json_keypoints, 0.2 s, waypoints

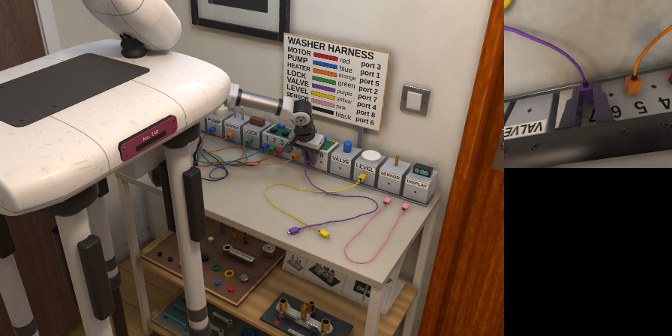R 832 -72 51, 34 0 -94, 0 100 0, 17. Base. Camera -544 -789 965, 70 49 -52, 57 -82 -1
{"arm": {"points": [791.1, -72.4, 163.2, 832.5, -90.6, 50.6, 832.4, -53.8, 50.6]}, "base": [0.0, 0.0, 0.000]}

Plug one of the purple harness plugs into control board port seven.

{"arm": {"points": [798.8, -72.2, 163.0, 840.8, -82.2, 50.6, 840.8, -62.2, 50.6]}, "base": [0.1, 0.0, 0.000]}
